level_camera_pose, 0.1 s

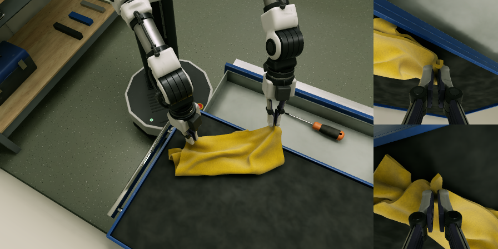R -26 755 371, 14 98 -12, 66 0 75, 5. L 205 710 398, 2 91 -42, 100 0 5, 4. Camera 1766, -5 88 48, 100 5 0
R494689343514598488566500575005 L551678349502591458600500505004

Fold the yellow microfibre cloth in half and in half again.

R493687342514598488566500575007 L551677349502591458600500505000
